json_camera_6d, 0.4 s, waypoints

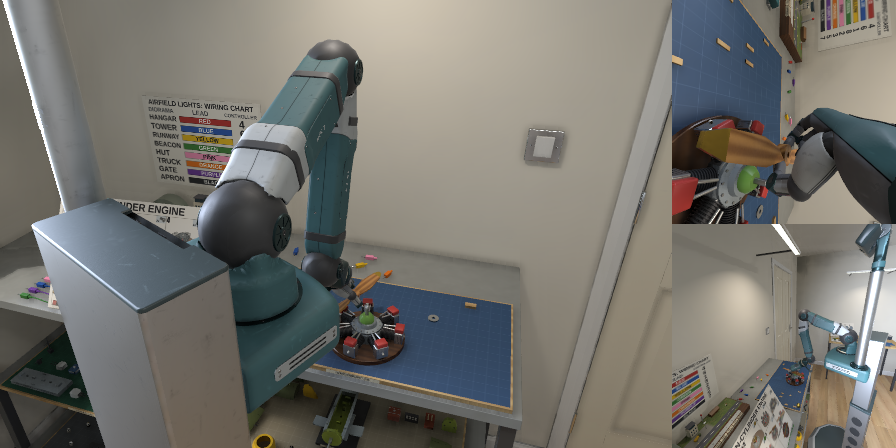R 48 170 1142, 58 62 53, -30 -44 84, 12, tips 18 28 106, 18 66 108, 6 45 64. Base. Camera 794, -1 -89 -47
{"arm": {"position": [0.048, 0.170, 1.142], "rotation": [-0.757, 0.650, 0.069, -0.304, -0.443, 0.844], "gripper": 0.012, "thumb": [0.018, 0.028, 0.106], "index": [0.018, 0.066, 0.108], "middle": [0.006, 0.045, 0.064]}, "base": [0.000, 0.000, 0.000]}

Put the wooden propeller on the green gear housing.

{"arm": {"position": [0.078, 0.172, 1.117], "rotation": [-0.776, 0.618, 0.127, -0.221, -0.455, 0.863], "gripper": 0.000, "thumb": [0.017, 0.032, 0.105], "index": [0.018, 0.062, 0.106], "middle": [0.006, 0.045, 0.064]}, "base": [0.000, 0.000, 0.000]}
